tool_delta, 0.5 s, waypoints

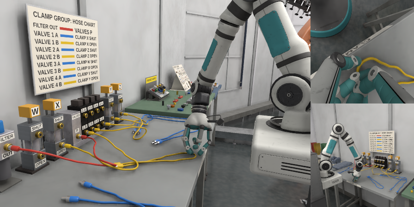R 158 375 843, -13 90 -43, -98 -5 18, 23, tips 0 -16 146, -20 7 93, 16 21 147, -9 13 146, 12 4 124. Base. Camera 393, 0 22 98, 100 -1 0

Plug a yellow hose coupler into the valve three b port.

R498499500500500500501t500500500i500500501m500500500r498500501l500500500 B500500500
